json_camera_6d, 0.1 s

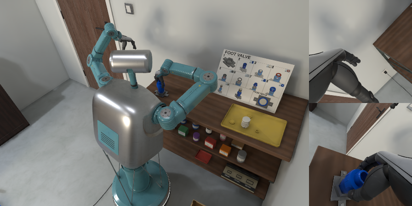R 42 -135 1493, 10 73 67, -40 -59 70, 51, tips 15 12 125, 24 78 126, 6 79 126. L -184 -374 1537, 10 74 67, -66 55 -51, 96, tips 15 12 123, 21 -106 124, 4 -106 125. Base. Camera 999, -10 -74 -67
{"right": {"position": [0.042, -0.135, 1.493], "rotation": [-0.913, 0.334, -0.235, -0.397, -0.592, 0.702], "gripper": 0.051, "thumb": [0.015, 0.012, 0.125], "index": [0.024, 0.078, 0.126], "middle": [0.006, 0.079, 0.126]}, "left": {"position": [-0.184, -0.374, 1.537], "rotation": [0.748, 0.390, -0.537, -0.656, 0.554, -0.512], "gripper": 0.096, "thumb": [0.015, 0.012, 0.123], "index": [0.021, -0.106, 0.124], "middle": [0.004, -0.106, 0.125]}, "base": [0.000, 0.000, 0.000]}

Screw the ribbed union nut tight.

{"right": {"position": [0.042, -0.135, 1.493], "rotation": [-0.913, 0.334, -0.234, -0.396, -0.591, 0.703], "gripper": 0.036, "thumb": [0.016, 0.029, 0.123], "index": [0.024, 0.073, 0.125], "middle": [0.006, 0.072, 0.124]}, "left": {"position": [-0.184, -0.374, 1.537], "rotation": [0.748, 0.390, -0.537, -0.656, 0.554, -0.512], "gripper": 0.096, "thumb": [0.015, 0.012, 0.123], "index": [0.021, -0.106, 0.124], "middle": [0.004, -0.106, 0.125]}, "base": [0.000, 0.000, 0.000]}
